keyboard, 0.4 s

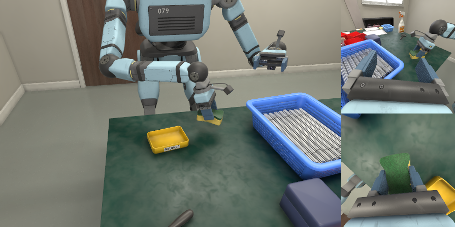R 159 516 758, 34 93 -14, -37 0 -93, 49. L 398 370 889, -50 7 -86, -85 13 50, 94. Camera 604, 0 57 82, 100 -1 0

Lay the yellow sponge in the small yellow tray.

R> a68 f4 s30 q16 x2
